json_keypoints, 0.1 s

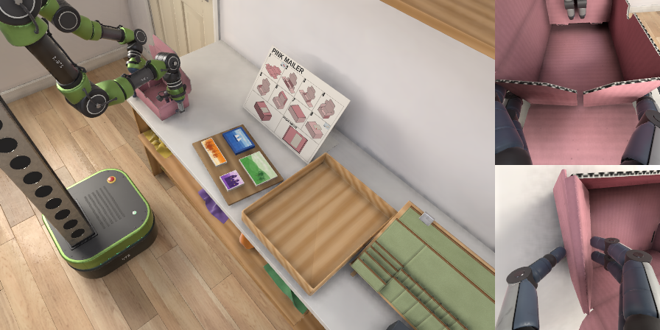R 491 -120 37, -1 34 -94, -2 94 34, 33, tips 0 -25 146, 12 25 146, -12 26 147. L 484 70 23, 7 -84 -54, -99 2 -15, 126, tips 0 89 137, 12 -87 138, -12 -77 144. Base. Camera 9 -1153 1089, 40 45 -80, 77 -63 4
{"right": {"points": [491.9, -161.5, 149.9, 491.6, -145.3, 28.1, 490.6, -95.1, 46.5], "thumb": [0.0, -24.9, 145.7], "index": [11.5, 25.3, 146.3], "middle": [-11.5, 26.1, 146.5]}, "left": {"points": [476.1, 170.4, 87.3, 412.1, 70.8, 11.7, 556.5, 68.5, 33.7], "thumb": [0.0, 88.7, 137.2], "index": [11.5, -87.3, 137.6], "middle": [-11.5, -77.4, 144.0]}, "base": [0.0, 0.0, 0.000]}

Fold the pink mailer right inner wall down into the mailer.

{"right": {"points": [490.9, -170.1, 147.7, 490.9, -146.7, 27.6, 489.9, -102.1, 46.0], "thumb": [0.0, -18.9, 145.7], "index": [11.5, 26.1, 147.1], "middle": [-11.5, 25.7, 147.2]}, "left": {"points": [475.8, 170.4, 86.9, 412.3, 70.7, 11.0, 556.6, 68.5, 33.9], "thumb": [0.0, 82.4, 140.7], "index": [11.5, -85.1, 138.9], "middle": [-11.5, -71.0, 146.7]}, "base": [-0.1, 0.0, 0.000]}
